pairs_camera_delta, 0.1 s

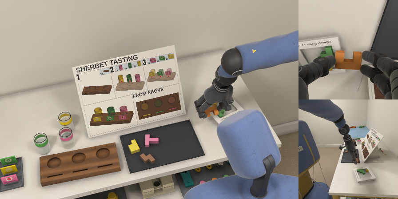R 249 40 1768, -8 49 87, -95 23 -21, 49, tips 0 -36 177, 15 35 178, -15 35 178. Base. Camera 1389, -5 -70 -71

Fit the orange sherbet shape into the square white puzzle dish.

position x=+20 y=-13 z=+13 rotation rx=-4.4 ry=+11.9 rz=+15.4 grip=-15 thumb thumb_x=+0 thumb_y=+8 thumb_z=-1 index index_x=+0 index_y=-5 index_z=-1 middle middle_x=+0 middle_y=-5 middle_z=-1 | base forward=+0 left=+0 turn_left=+0.0
